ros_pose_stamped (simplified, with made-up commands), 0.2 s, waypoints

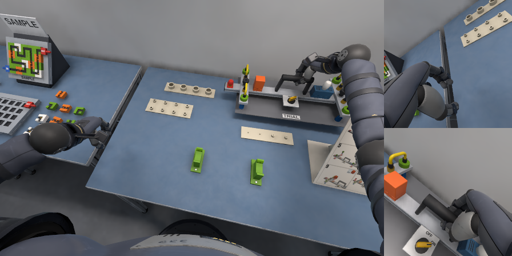R 725 -365 169, 0 10 -100, 100 9 1, 0, tips 18 41 122, 19 58 125, 5 50 123, -13 50 120, -28 58 109. L 403 343 137, 1 0 -100, -99 -12 -1, 38, tips 15 -20 124, 24 -74 126, 6 -73 125, -10 -40 66, -21 -39 59. Base. Head 6 57. Camera 125 5 690, 54 6 -84, 10 -99 0
right_pose: {position: {x: 0.7251, y: -0.3649, z: 0.1685}, orientation: {x: -0.674, y: -0.738, z: -0.035, w: 0.032}}
right_gripper: {position: 0.0000}
right_thumb: {thumb_x: 0.0176, thumb_y: 0.0412, thumb_z: 0.1219}
right_index: {index_x: 0.0186, index_y: 0.0584, index_z: 0.1248}
right_middle: {middle_x: 0.0047, middle_y: 0.0501, middle_z: 0.1233}
right_ring: {ring_x: -0.0126, ring_y: 0.0501, ring_z: 0.1203}
right_little: {little_x: -0.0276, little_y: 0.0580, little_z: 0.1093}
left_pose: {position: {x: 0.4034, y: 0.3428, z: 0.1371}, orientation: {x: -0.747, y: 0.665, z: -0.006, w: 0.003}}
left_gripper: {position: 0.0381}
left_thumb: {thumb_x: 0.0152, thumb_y: -0.0204, thumb_z: 0.1243}
left_index: {index_x: 0.0239, index_y: -0.0736, index_z: 0.1259}
left_middle: {middle_x: 0.0059, middle_y: -0.0733, middle_z: 0.1254}
left_ring: {ring_x: -0.0097, ring_y: -0.0403, ring_z: 0.0659}
left_little: {little_x: -0.0211, little_y: -0.0389, little_z: 0.0593}
base: {forward: 0.0000, left: 0.0000, turn_left: 0.000}
head: {pan: 0.103, tilt: 0.994}

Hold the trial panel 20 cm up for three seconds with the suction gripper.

right_pose: {position: {x: 0.7233, y: -0.3632, z: 0.2173}, orientation: {x: -0.673, y: -0.738, z: -0.038, w: 0.028}}
right_thumb: {thumb_x: 0.0201, thumb_y: 0.0703, thumb_z: 0.1058}
right_index: {index_x: 0.0197, index_y: 0.0371, index_z: 0.1159}
right_middle: {middle_x: 0.0049, middle_y: 0.0450, middle_z: 0.1203}
right_ring: {ring_x: -0.0122, ring_y: 0.0480, ring_z: 0.1193}
right_little: {little_x: -0.0274, little_y: 0.0566, little_z: 0.1089}
left_pose: {position: {x: 0.4003, y: 0.3445, z: 0.1376}, orientation: {x: -0.747, y: 0.665, z: -0.008, w: 0.004}}
left_thumb: {thumb_x: 0.0153, thumb_y: -0.0205, thumb_z: 0.1243}
left_middle: {middle_x: 0.0058, middle_y: -0.0726, middle_z: 0.1256}
left_ring: {ring_x: -0.0097, ring_y: -0.0404, ring_z: 0.0659}
left_little: {little_x: -0.0209, little_y: -0.0388, little_z: 0.0593}
base: {forward: -0.0001, left: 0.0000, turn_left: 0.000}
head: {pan: 0.102, tilt: 0.993}
